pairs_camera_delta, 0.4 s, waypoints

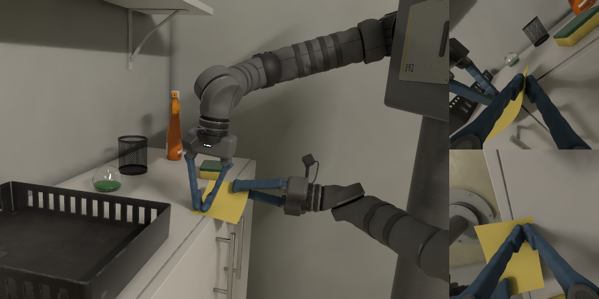R -49 120 783, -15 96 25, -95 -21 22, 0. L 32 92 861, -96 -9 26, 16 59 79, 1. Camera 1113, 5 -97 -23

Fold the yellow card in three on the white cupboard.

R: position x=-2 y=+4 z=+2 rotation rx=+0.1 ry=+0.5 rz=+0.2 | L: position x=-3 y=-8 z=-10 rotation rx=+19.5 ry=-1.4 rz=-3.4 grip=-1
